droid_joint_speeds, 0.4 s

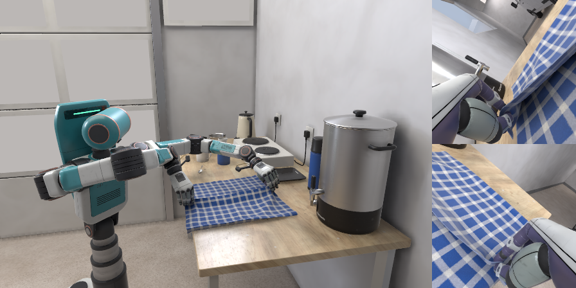R joints 117 -13 -96 107 76 -99 146, 372 201 916, 6 16 -99, 92 -40 0, 0, tips 16 44 121, 23 54 121, 2 48 123, -12 47 119, -28 50 106. L joints 72 82 -65 82 128 -33 -67, 617 499 918, 53 1 -85, -70 58 -42, 0, tips 19 -52 119, 21 -63 123, 4 -45 121, -13 -50 120, -28 -53 107. Torso joints 278. Camera 1087 -608 1478, -56 78 -28, 82 57 -2

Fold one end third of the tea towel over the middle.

[-0.01, -0.04, -0.01, -0.02, -0.01, 0.00, 0.02, 0.99, 0.000, 0.000, 0.000, 0.000, 0.000, 0.000, 0.000, 0.000, 0.000, 0.000, 0.000, 0.000, 0.000, 0.000, 0.000, -0.04, 0.00, 0.00, -0.01, 0.05, 0.02, -0.06, 1.00, 0.000, 0.000, 0.000, 0.000, 0.000, 0.000, 0.000, 0.000, 0.000, 0.000, 0.000, 0.000, 0.000, 0.000, 0.000, 0.000]
